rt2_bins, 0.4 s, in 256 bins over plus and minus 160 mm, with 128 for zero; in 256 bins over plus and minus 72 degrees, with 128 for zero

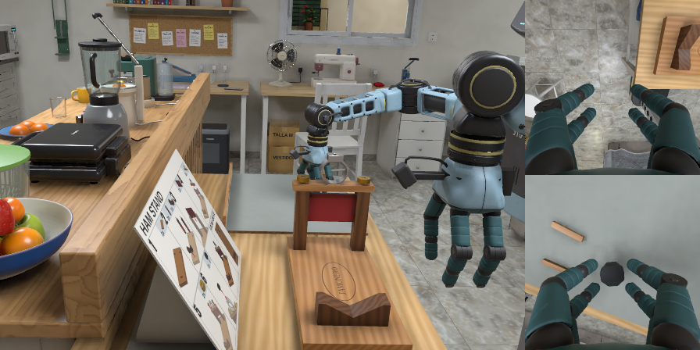R 481 -394 63, 0 1 -100, 50 -86 -1, 36, tips 19 -26 131, 19 26 131, -19 26 131, -19 -26 131. L 401 467 281, 0 0 -100, 2 -100 0, 46, tips 19 31 131, 19 -31 131, -19 -31 131, -19 31 131. Base. Camera 646 1018 573, -1 -95 -32, -100 0 3

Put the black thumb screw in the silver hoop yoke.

0 128 128 126 128 128 128 173 128 128 128 128 128 128 128 128 128 128 128 128 128 128 128 128 128 128 151 128 128 128 128 128 128 128 128 128 128 128 128 128 128 128
